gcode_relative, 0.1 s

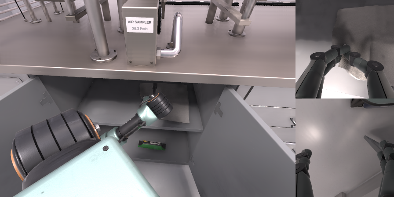R 328 -237 348, 0 0 -100, 0 100 0, 126, tips 0 -75 146, 12 74 147, -12 74 147. L 443 452 505, 38 66 -65, 76 -62 -19, 0, tips 0 6 145, 12 2 144, -12 -8 148. Head 50 44. Camera 104 63 1021, 46 55 -70, 76 -64 0

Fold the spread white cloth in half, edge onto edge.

T2 G91 G1 X8.8 Y-12.3 Z4.7 A-0.2 B-1.1 C-3.3 S0.0
